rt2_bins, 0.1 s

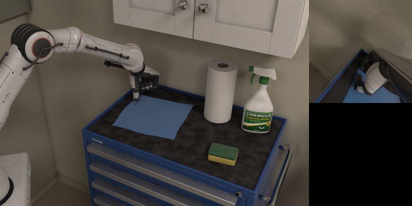R 672 425 958, 0 -1 -100, 59 81 0, 10, tips 24 44 155, 25 89 156, 9 61 106, -14 57 94, -31 56 85. Camera 354 -919 1791, 23 81 -53, 96 -27 0

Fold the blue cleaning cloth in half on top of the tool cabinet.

0 128 128 128 128 128 128 244 128 128 128 128 127 128 128 128 128 128 128 128 128 128 128
